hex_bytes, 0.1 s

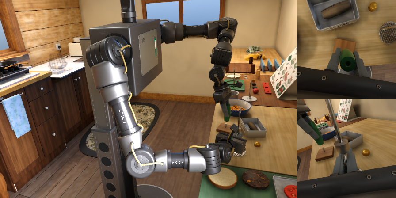R 357 556 843, 65 14 75, 76 0 -65, 5. L 359 532 1008, 24 95 -18, -59 0 -81, 28. Base. Camera 632, -3 39 92, 100 7 0

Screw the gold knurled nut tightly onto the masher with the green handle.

800800800800800800FFF88F86C7377ED80583FD52800800800
